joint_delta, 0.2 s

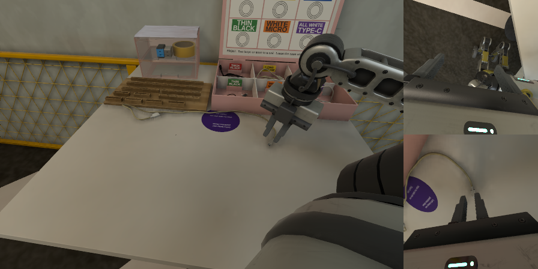R joints 113 114 -106 131 -95 90 95, 269 -427 34, 18 2 -98, -96 -23 -18, 18. L joints 19 147 14 91 152 -115 14, 234 330 411, 0 0 -100, 0 -100 0, 110. Torso joints 233. Base. Head -40 42. Camera 104 -54 363, 57 -48 -67, -64 -77 0

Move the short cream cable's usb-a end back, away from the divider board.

R512485557495544553507500 B500500500
